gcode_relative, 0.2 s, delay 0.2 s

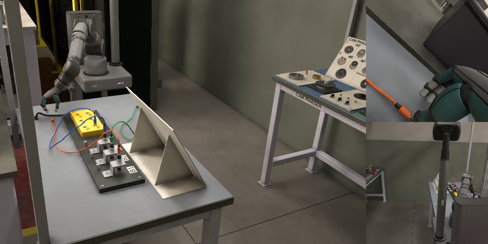R 498 -329 941, 0 0 -100, -15 -99 0, 24, tips 13 21 104, 18 58 105, 3 58 105. Base. Camera 2237 -547 1702, -80 42 -43, 45 89 5

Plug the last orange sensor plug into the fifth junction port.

G91 G1 X0.8 Y0.0 Z-18.1 A0.0 B0.0 C0.0 S24.2
